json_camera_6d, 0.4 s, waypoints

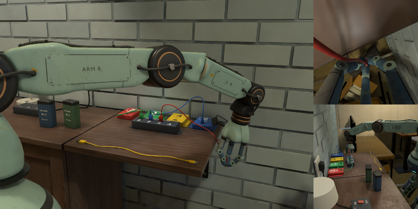R 243 197 935, -19 93 31, 96 11 27, 3, tips 0 -9 147, 9 6 147, -7 4 146. Base. Camera 1159, 1 -97 -26
{"arm": {"position": [0.243, 0.197, 0.935], "rotation": [-0.215, -0.345, 0.914, 0.957, 0.110, 0.267], "gripper": 0.003, "thumb": [0.000, -0.009, 0.147], "index": [0.009, 0.006, 0.147], "middle": [-0.007, 0.004, 0.146]}, "base": [0.000, 0.000, 0.000]}

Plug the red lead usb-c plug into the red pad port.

{"arm": {"position": [0.253, 0.096, 0.906], "rotation": [-0.276, -0.342, 0.898, 0.947, 0.063, 0.315], "gripper": 0.000, "thumb": [0.000, -0.003, 0.144], "index": [0.001, -0.002, 0.142], "middle": [-0.001, 0.001, 0.143]}, "base": [0.000, 0.000, 0.000]}
